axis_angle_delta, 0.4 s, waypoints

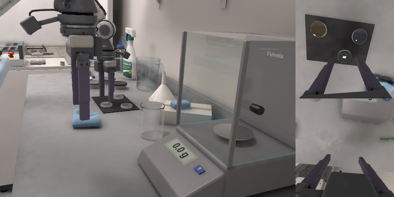R 549 -410 1065, 0 0 -100, 2 -100 0, 80. L 702 38 942, 0 0 -100, 26 -97 0, 60. Camera 483 -924 1243, 36 89 -30, 93 -36 4

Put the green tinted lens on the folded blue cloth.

right position: 0.0 0.0 0.0
left position: 0.0 0.0 -2.5
